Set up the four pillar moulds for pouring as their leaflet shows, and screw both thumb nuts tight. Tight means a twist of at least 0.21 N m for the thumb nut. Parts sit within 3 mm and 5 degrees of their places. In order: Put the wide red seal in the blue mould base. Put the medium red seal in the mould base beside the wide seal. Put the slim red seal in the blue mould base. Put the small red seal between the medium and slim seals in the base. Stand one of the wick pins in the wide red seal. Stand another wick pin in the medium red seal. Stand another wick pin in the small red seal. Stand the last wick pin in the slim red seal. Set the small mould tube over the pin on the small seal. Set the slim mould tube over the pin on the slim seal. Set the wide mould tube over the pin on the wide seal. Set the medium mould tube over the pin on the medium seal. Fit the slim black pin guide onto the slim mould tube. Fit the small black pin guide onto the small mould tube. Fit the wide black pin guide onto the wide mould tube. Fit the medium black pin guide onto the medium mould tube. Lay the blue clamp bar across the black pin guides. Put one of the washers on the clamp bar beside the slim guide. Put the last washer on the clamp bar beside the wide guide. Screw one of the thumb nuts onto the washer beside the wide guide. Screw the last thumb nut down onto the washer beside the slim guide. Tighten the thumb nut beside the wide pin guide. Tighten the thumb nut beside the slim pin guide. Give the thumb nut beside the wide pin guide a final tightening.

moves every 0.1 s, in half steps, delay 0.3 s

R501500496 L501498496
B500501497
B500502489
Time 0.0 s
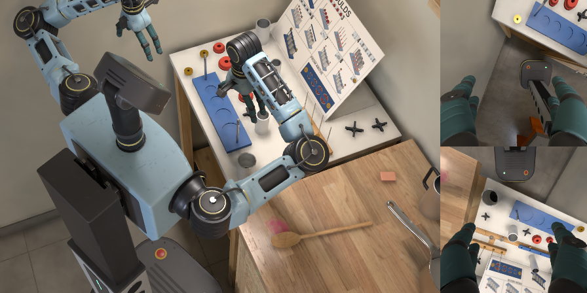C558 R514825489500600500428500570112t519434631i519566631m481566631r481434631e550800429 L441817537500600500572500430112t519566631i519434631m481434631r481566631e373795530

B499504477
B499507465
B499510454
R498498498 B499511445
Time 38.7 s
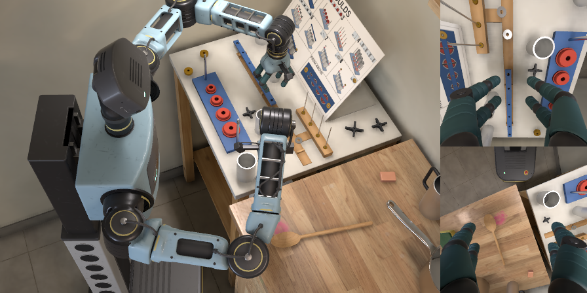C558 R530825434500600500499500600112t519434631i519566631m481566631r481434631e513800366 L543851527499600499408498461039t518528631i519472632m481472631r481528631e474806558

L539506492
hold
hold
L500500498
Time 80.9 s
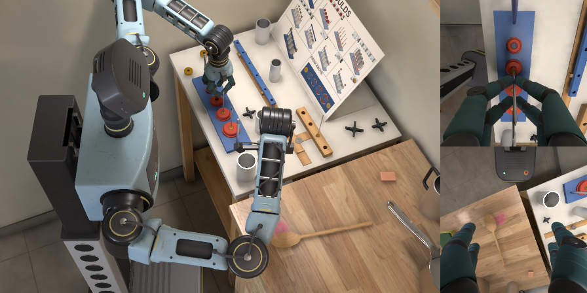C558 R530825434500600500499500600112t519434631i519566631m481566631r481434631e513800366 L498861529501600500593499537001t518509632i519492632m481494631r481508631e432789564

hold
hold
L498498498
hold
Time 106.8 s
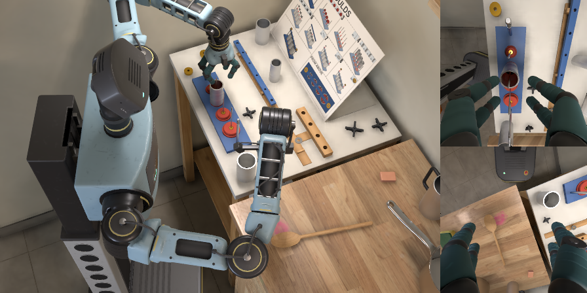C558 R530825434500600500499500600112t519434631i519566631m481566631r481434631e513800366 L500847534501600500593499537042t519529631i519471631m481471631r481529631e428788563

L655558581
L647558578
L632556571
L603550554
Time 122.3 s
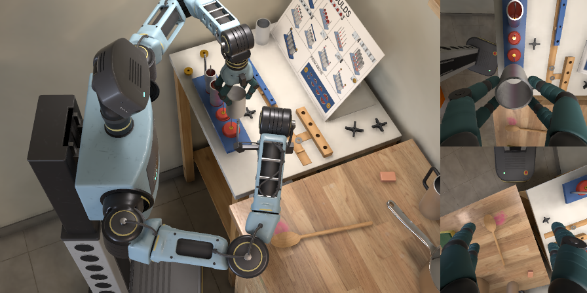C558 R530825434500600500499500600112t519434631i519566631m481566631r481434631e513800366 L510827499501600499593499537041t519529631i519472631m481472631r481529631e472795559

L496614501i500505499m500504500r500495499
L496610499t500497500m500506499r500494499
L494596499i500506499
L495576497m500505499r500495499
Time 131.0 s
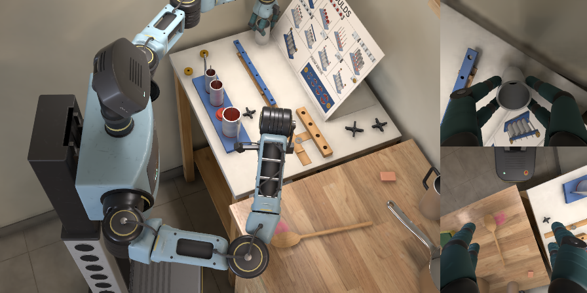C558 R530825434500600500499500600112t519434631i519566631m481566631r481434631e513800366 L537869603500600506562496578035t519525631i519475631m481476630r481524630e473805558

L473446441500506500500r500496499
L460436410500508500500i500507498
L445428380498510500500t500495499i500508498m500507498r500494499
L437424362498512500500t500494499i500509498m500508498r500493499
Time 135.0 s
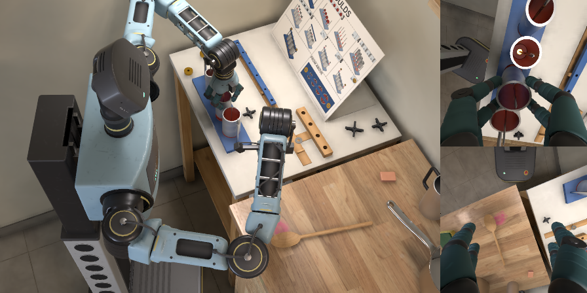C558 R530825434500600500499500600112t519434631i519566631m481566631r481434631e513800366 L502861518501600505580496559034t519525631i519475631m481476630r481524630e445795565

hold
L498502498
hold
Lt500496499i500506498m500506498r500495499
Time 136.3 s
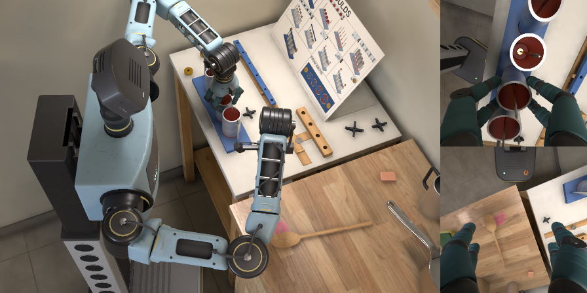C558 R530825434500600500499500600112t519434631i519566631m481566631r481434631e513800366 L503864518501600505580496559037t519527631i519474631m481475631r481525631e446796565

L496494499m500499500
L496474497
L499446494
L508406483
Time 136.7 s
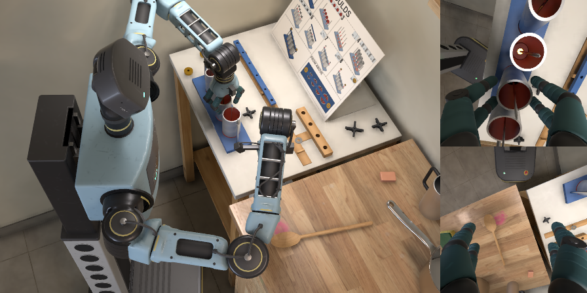C558 R530825434500600500499500600112t519434631i519566631m481566631r481434631e513800366 L503864518501600505580496559049t519533631i519468631m481467631r481532631e446796565

L522382466498500500500
L551398433e607526488
L585430399496500501500e662538469
L610464374
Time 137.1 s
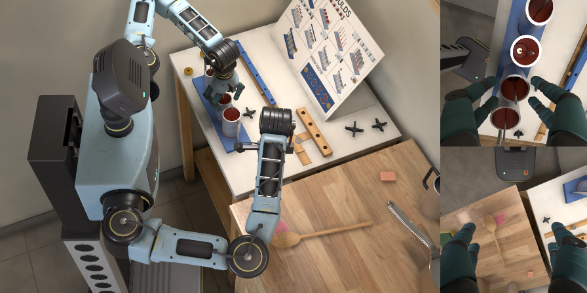C558 R530825434500600500499500600112t519434631i519566631m481566631r481434631e513800366 L503858518501600505580496560050t519533631i519467631m481467631r481532631e446795565

L624486358496500501500
L627496351
L623504350496500499500
L615522359
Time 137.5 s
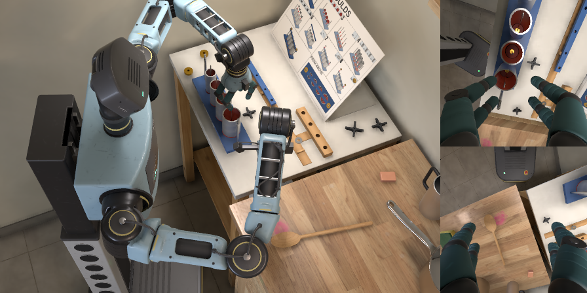C558 R530825434500600500499500600112t519434631i519566631m481566631r481434631e513799366 L513845506501600503580497560050t519533631i519467631m481467631r481532631e465800562

L604546375496500497500
L574578409496500497500
L544606446
L517620475
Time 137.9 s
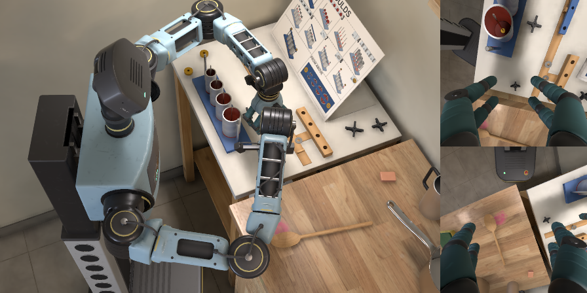C558 R530825434500600500499500600112t519434631i519566631m481566631r481434631e513799366 L533845484499600502580500560050t519533631i519467631m481467631r481532631e492805545

L504624491
L498610498
L496588499
L496556499
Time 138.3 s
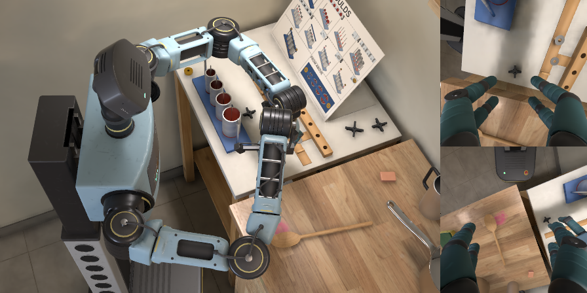C558 R530825434500600500499500600112t519434631i519566631m481566631r481434631e513799366 L543859473499600501580500560050t519533631i519467631m481467631r481532631e500810534

hold
hold
L498504500
hold
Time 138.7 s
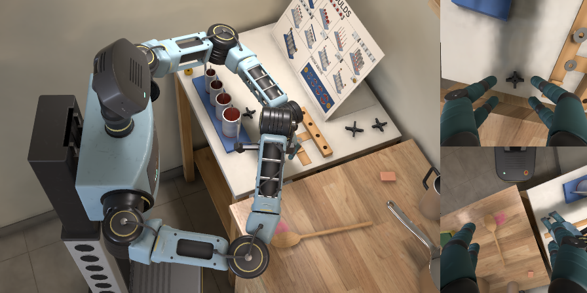C558 R530825434500600500499500600112t519434631i519566631m481566631r481434631e513799366 L543874472500600501580500560050t519533631i519467631m481467631r481532631e499816534

hold
L500506500t500494500i500506500m500505500r500494500
L500514500t500488500i500512500m500512500r500488500
L502524500
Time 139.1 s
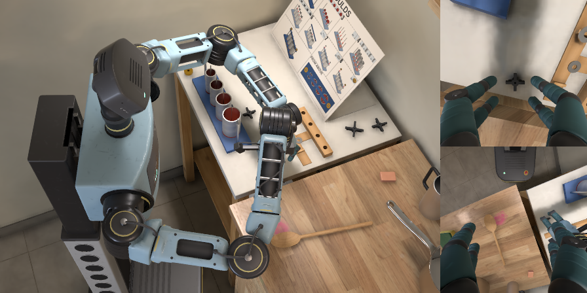C558 R530825434500600500499500600112t519434631i519566631m481566631r481434631e513799366 L543876473500600500580500560050t519533631i519467631m481467631r481532631e498817534

L500530502t500489500i500511500m500511500r500488500
L500534502t500498500i500504500m500503500r500496500
L498534502t500491498i500514496m500513496r500486496
L498524500t500496500i500504500m500504500r500497500
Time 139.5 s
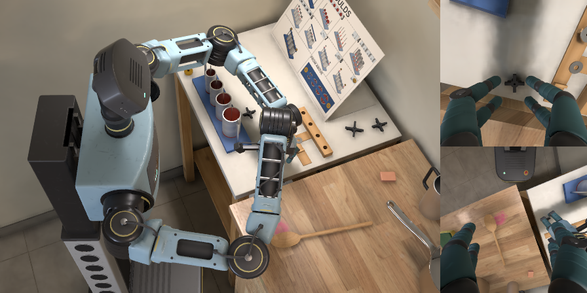C558 R530825434500600500499500600112t519434631i519566631m481566631r481434631e513799366 L544878473500600500580500560032t519524631i519475631m481476631r481524631e498818534

Lt500493498i500511497m500511497r500489497
Lt500500501i500498502m500499502r500503502
Lt500496499i500506498m500506498r500494498
Lt500503502i500496502m500496502r500504502
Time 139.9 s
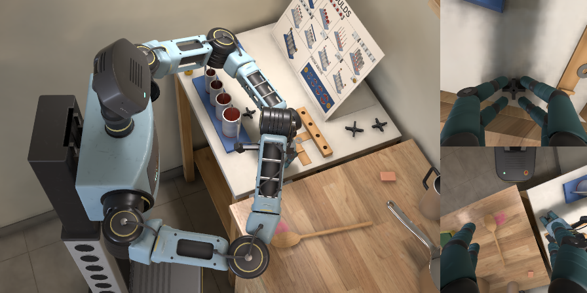C558 R530825434500600500499500600112t519434631i519566631m481566631r481434631e513799366 L544883473500600500580500560014t519516630i519486629m481485629r481514629e498819533

Lt500502501r500504501
Lr500505502
Lt500496500i500503501m500502501r500497501
Lr500496500
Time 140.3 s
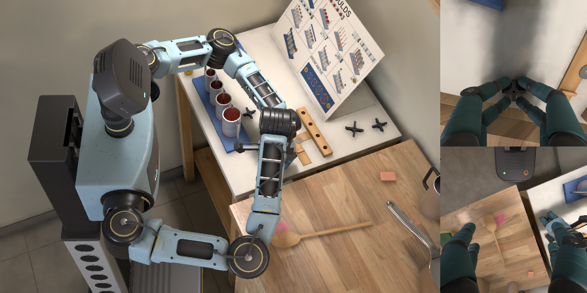C558 R530825434500600500499500600112t519434631i519566631m481566631r481434631e513799366 L544883473500600500580500560009t519513630i519488629m481488629r481511629e498820533

Lt500495500m500504500r500495500
Lt500495500i500505500m500505500r500495500
Lt500495500i500505500m500505500r500496500
Lt500495500i500505500r500495500
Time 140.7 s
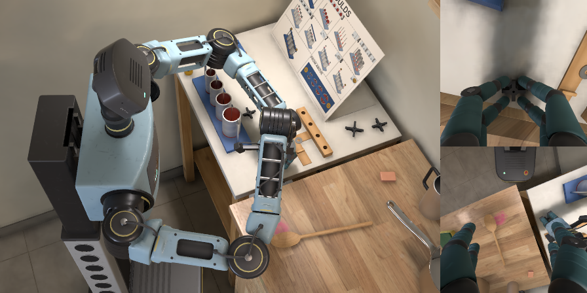C558 R530825434500600500499500600112t519434631i519566631m481566631r481434631e513799366 L544883473500600500580500560010t519513631i519487631m481487631r481513631e498820533

L498494500t500498499i500503499m500502499r500497499
L498472500t500496497i500508495m500507496r500492496e505482503
L498442500t500494496i500511494m500510495r500490495
L493398505500502500500
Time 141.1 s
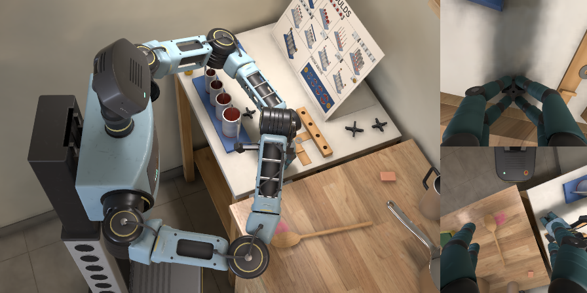C558 R530825434500600500499500600112t519434631i519566631m481566631r481434631e513799366 L544883473500600500580500560003t519509632i519490632m481490631r481510631e498820533

L485366515500504500500i500509496m500509496r500492496
L464352546500508500500t500495498
L441360576500510500500
L417390611500510502500
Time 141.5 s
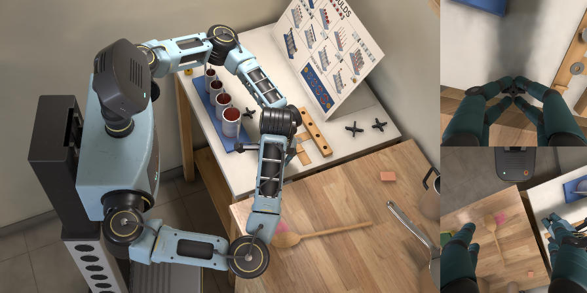C558 R530825434500600500499500600112t519434631i519566631m481566631r481434631e513800366 L544876473500600500580500560001t519509630i519491631m481490631r481508631e498816534

L400424634500512502500
L391452649502514502500
L386468656502516502500
L383476657502516502500
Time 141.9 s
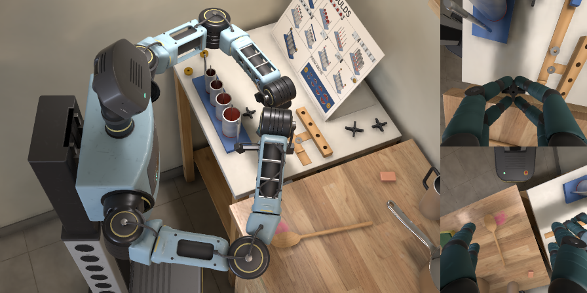C558 R530825434500600500499500600112t519434631i519566631m481566631r481434631e513800366 L537855482501600500583499556001t519509630i519491631m481491630r481508630e492808545

L381478657502516502500
L381478657502518502500
L384478655504518503500e291438503
L390478646504516503500e308450480
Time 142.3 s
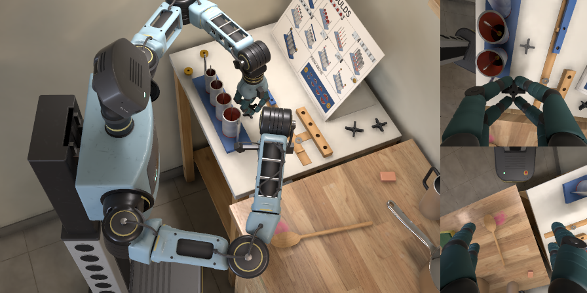C558 R530825434500600500499500600112t519434631i519566631m481566631r481434631e513800366 L520849506502600499587499550001t519509630i519491631m481491630r481508630e467801561

L401482630502514502500
L422494600502512502500
L444504570
L467508540
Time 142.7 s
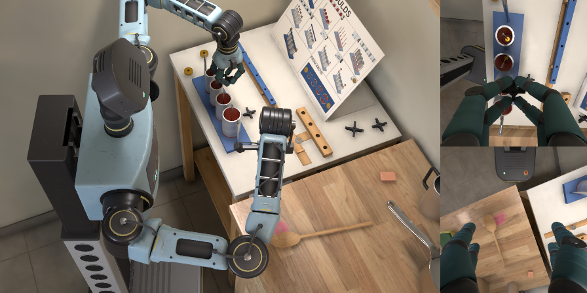C558 R530825434500600500499500600112t519434631i519566631m481566631r481434631e513800366 L503846530502600500591499542001t519509630i519491631m481491630r481508630e434791564

hold
hold
hold
L496498499
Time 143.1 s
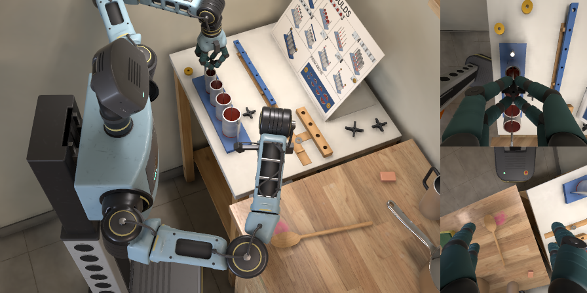C558 R530825434500600500499500600112t519434631i519566631m481566631r481434631e513800366 L493846544501600500593499537001t519509630i519491631m481491630r481508630e418788559

hold
hold
L498500498
L498506498
L498514500500498500500
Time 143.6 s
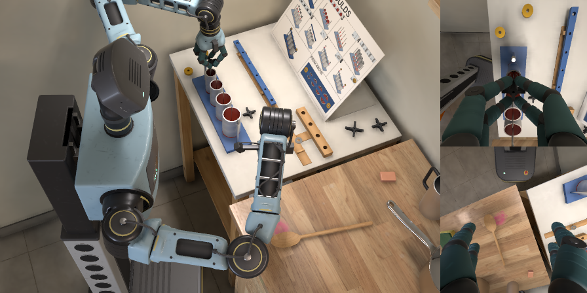C558 R530825434500600500499500600112t519434631i519566631m481566631r481434631e513800366 L492846545500600500593500537001t519509630i519491631m481491630r481508630e417787559

L496520499
L496524499
L496528497
L496532497
L496534497
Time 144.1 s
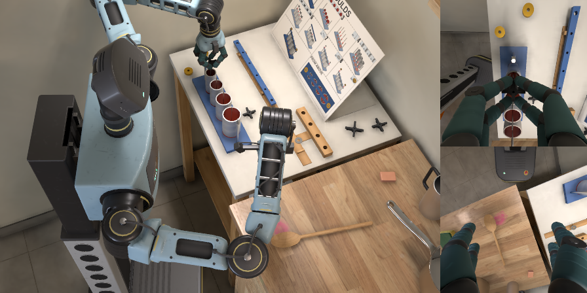C558 R530825434500600500499500600112t519434631i519566631m481566631r481434631e513800366 L492848545500600500593500538001t519509630i519491631m481491630r481508630e417787559

L498534498
L498536498
L498532498
L498522498
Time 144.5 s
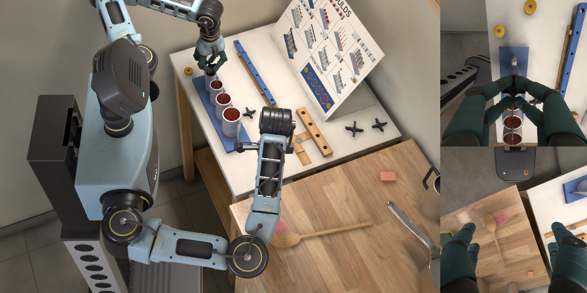C558 R530825434500600500499500600112t519434631i519566631m481566631r481434631e513800366 L492853545500600500593500538001t519509630i519491631m481491630r481508630e418787559

L498512498
hold
hold
hold
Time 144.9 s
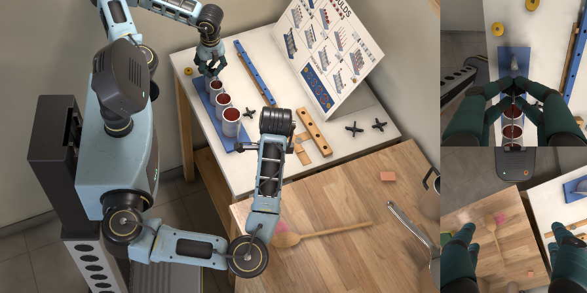C558 R530825434500600500499500600112t519434631i519566631m481566631r481434631e513800366 L492858545500600500593500538001t519509630i519491631m481491630r481508630e419787560

Lt500496499i500507498m500506498r500493498
Lt500499499i500502499m500502499r500498499
Lt500501500i500499500m500499500r500501500
Lt500503500i500497500m500497500r500504500
Lt500505500i500495500m500495500r500505500
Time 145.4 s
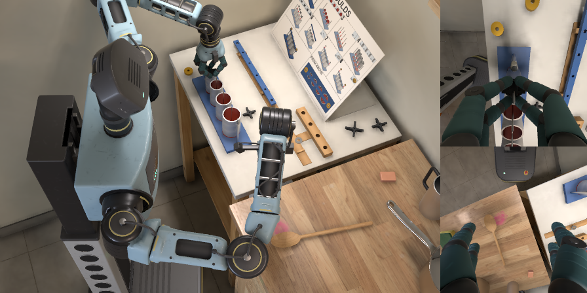C558 R530825434500600500499500600112t519434631i519566631m481566631r481434631e513800366 L492858545500600500593500538001t519509630i519491630m481491630r481509630e419787560

hold
L496502497t500502500i500495501
Li500495501m500496501
L496498497m500495501
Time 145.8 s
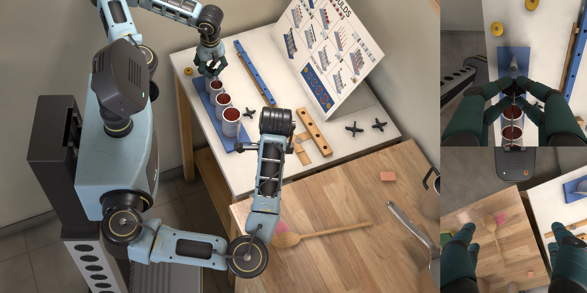C558 R530825434500600500499500600112t519434631i519566631m481566631r481434631e513800366 L492858545500600500593499538006t519512630i519490630m481489630r481511630e419787560

L496478497i500495501
L498450498500504500500i500496502m500497501e490506498
L506414493500522500500t500501500m500500501r500501500e496512501
L518394483500544500500r500502500
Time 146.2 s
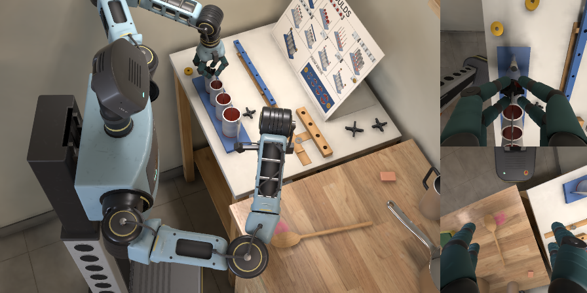C558 R530825434500600500499500600112t519434631i519566631m481566631r481434631e513800366 L492858545500600500593500538011t519514630i519487630m481487630r481514630e419787560

L544422464500576500500i500501500
L571468445500600500500t500501500
L588512433500618502500i500501500r500501501
L592536429500626500500t500501501m500499500
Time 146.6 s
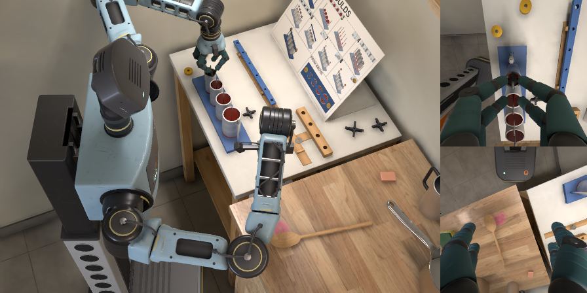C558 R530825434500600500499500600112t519434631i519566631m481566631r481434631e513800366 L493848544501600500596499530015t519515630i519483631m481484631r481514630e418788560

L591548427500630500500
L589554427498630498500
L585570428498622498500
L579588435498610498500
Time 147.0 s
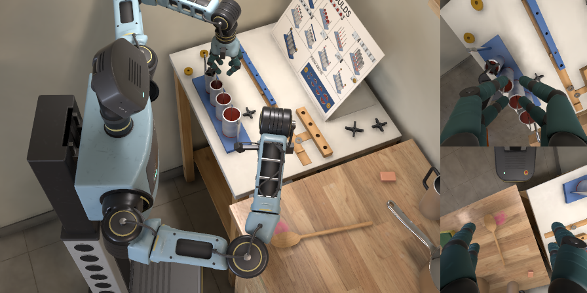C558 R530825434500600500499500600112t519434631i519566631m481566631r481434631e513800366 L505846536499600500596501474015t519516631i519484631m481485631r481516631e435791564

L557608451500584498500
L533616470500558498500
L512604484501534496500
L499582494
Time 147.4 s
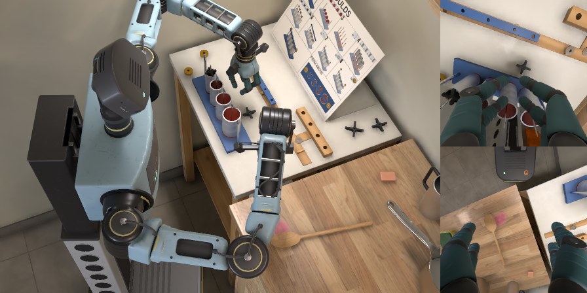C558 R530825434500600500499500600112t519434631i519566631m481566631r481434631e513800366 L519856525499600500560500420016t519516631i519484631m481484631r481516631e454798565

L496552497
hold
hold
hold
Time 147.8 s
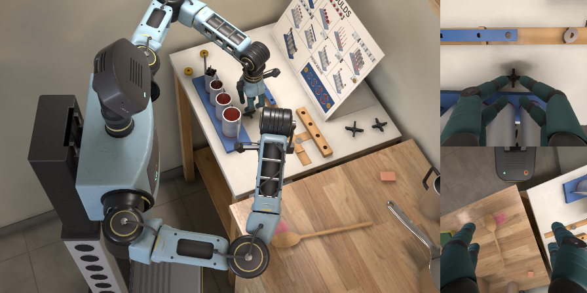C558 R530825434500600500499500600112t519434631i519566631m481566631r481434631e513800366 L524873522499600500538500407016t519516631i519484631m481484631r481516631e461804563

hold
hold
L496510497
L498520498
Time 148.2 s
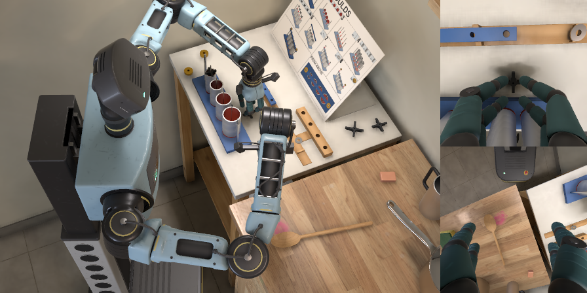C558 R530825434500600500499500600112t519434631i519566631m481566631r481434631e513800366 L524876522500600500537500407016t519516631i519484631m481484631r481516631e461804563

L498528498
L498530500
L498528500500498500500e511502496
L498526498
hold
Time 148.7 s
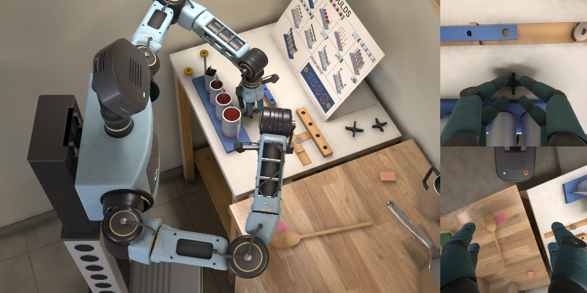C558 R530825434500600500499500600112t519434631i519566631m481566631r481434631e513800366 L524879522500600500537500407016t519516631i519484631m481484631r481516631e461805563

L498508498500500500500
hold
L498500500
hold
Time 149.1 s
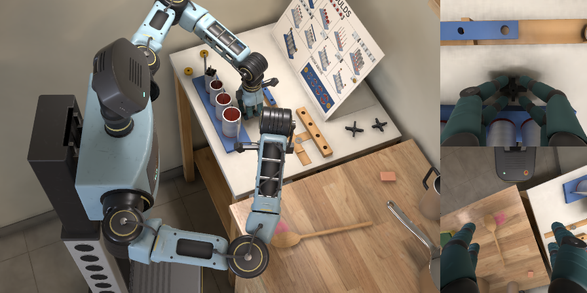C558 R530825434500600500499500600112t519434631i519566631m481566631r481434631e513799366 L524883522500600500538500407016t519516631i519484631m481484631r481516631e462806562

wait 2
Lt500494500i500506500m500505500r500494500
hold
L498498498t500494500i500506500m500505500r500494500
Lt500494500i500506500m500505500r500494500
Lt500494500i500506500m500505500r500494500
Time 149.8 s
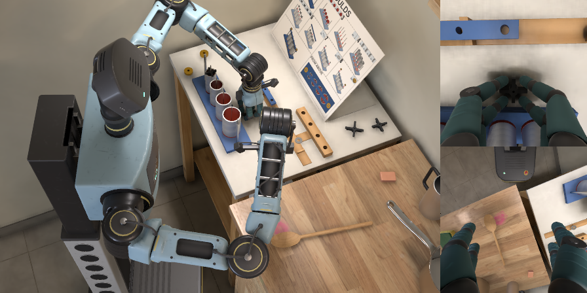C558 R530825434500600500499500600112t519434631i519566631m481566631r481434631e513799366 L524883522500600500537500407014t519515632i519485631m481484631r481516631e462806562

Lt500499500i500501500m500505500r500494500
Lt500496498i500506497m500504498r500496498
Lt500493496i500511494m500509495r500491495
L498496500t500492496i500513494m500511495r500490494
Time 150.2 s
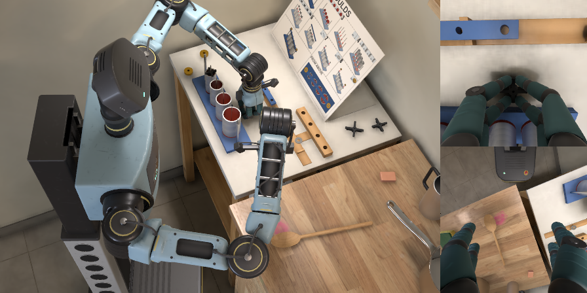C558 R530825434500600500499500600112t519434631i519566631m481566631r481434631e513799366 L524883522500600500537500407003t519509632i519490632m481489632r481509632e462806562

L498478498
L498452498500498500500m500509496
L496416499500482500500
L489388502500462500500
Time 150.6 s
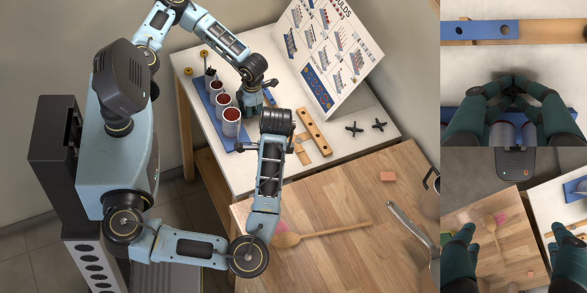C558 R530825434500600500499500600112t519434631i519566631m481566631r481434631e513799366 L524883522500600500537500407001t519508631i519491632m481490631r481508631e462806562

L474364507500428500500
L452356514500400500500
L425366525500382502500
L407386534500376502500
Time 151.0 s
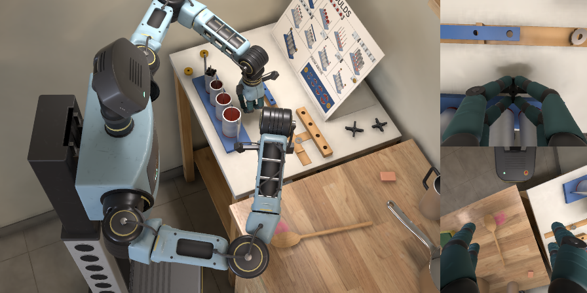C558 R530825434500600500499500600112t519434631i519566631m481566631r481434631e513799366 L524873522500600499544499410001t519508631i519491632m481490631r481508631e460803563

L405412535499376504500
L411434533499376504500e403472496
L419454528499382504500
L425470525500390502500
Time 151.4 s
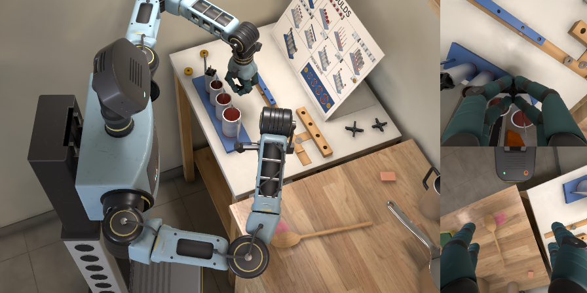C558 R530825434500600500499500600112t519434631i519566631m481566631r481434631e513799366 L515853526501600499585498447001t519508631i519491632m481490631r481508631e448795565

L441494518500412502500
L461514510500434502500
L479518504500460502500
hold
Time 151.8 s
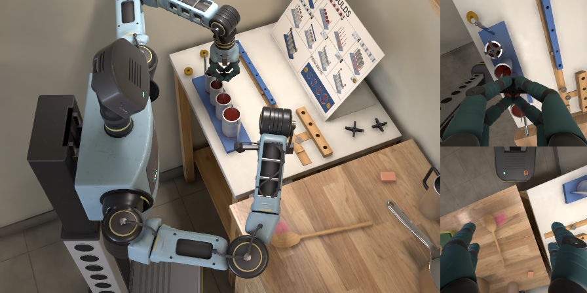C558 R530825434500600500499500600112t519434631i519566631m481566631r481434631e513800366 L502844531501600500600499508001t519508631i519491632m481490631r481508631e432791564

hold
hold
L496500499
hold
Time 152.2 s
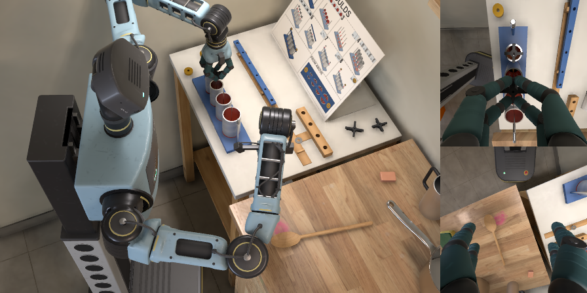C558 R530825434500600500499500600112t519434631i519566631m481566631r481434631e513800366 L497846532501600500593499536001t519508631i519491632m481490631r481508631e427789563

hold
L498508500
L498518500500498500500
L498526500
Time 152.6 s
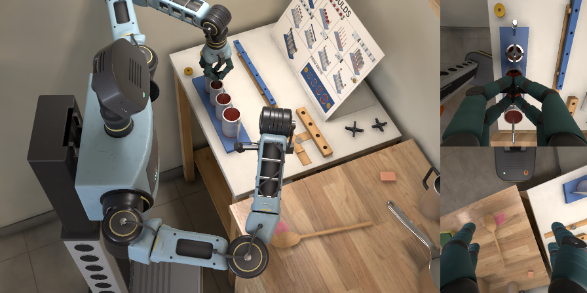C558 R530825434500600500499500600112t519434631i519566631m481566631r481434631e513800366 L497846533501600500593500537001t519508631i519491632m481490631r481508631e426789562

L498530500
L498536498
L498540498
L498542498
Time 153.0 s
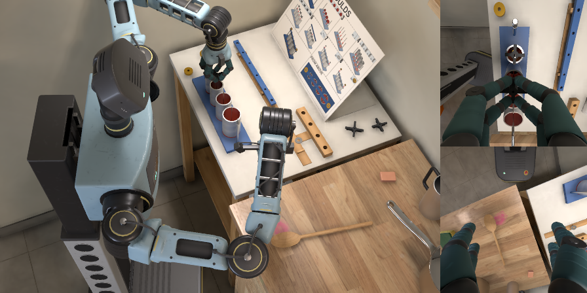C558 R530825434500600500499500600112t519434631i519566631m481566631r481434631e513800366 L497848533500600500593500538001t519508631i519491632m481490631r481508631e426789562

L498540498
L496528497
hold
hold
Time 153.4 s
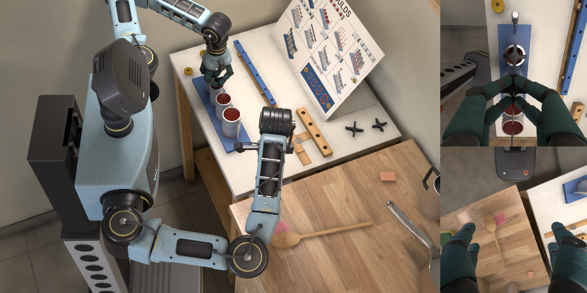C558 R530825434500600500499500600112t519434631i519566631m481566631r481434631e513800366 L497855533500600500593500538001t519508631i519491632m481490631r481508631e427789563

hold
hold
Lt500495498i500509496m500508497r500493497
Lt500498499i500503499m500503499r500498499
